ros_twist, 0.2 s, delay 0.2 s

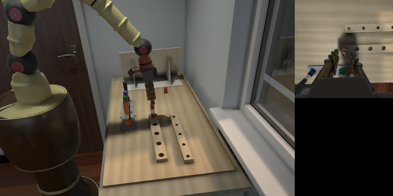R 615 -12 148, 9 0 -100, 0 -100 0, 38. Base. Camera 526 -1025 732, 6 87 -49, 99 -10 -7

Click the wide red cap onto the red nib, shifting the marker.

twist: {linear: {x: 0.047, y: 0.104, z: 0.068}, angular: {x: 0.00, y: 0.02, z: 0.00}}
gripper: {position: 0.038}
cmd_vel: {linear: {x: 0.000, y: 0.000}, angular: {z: 0.00}}
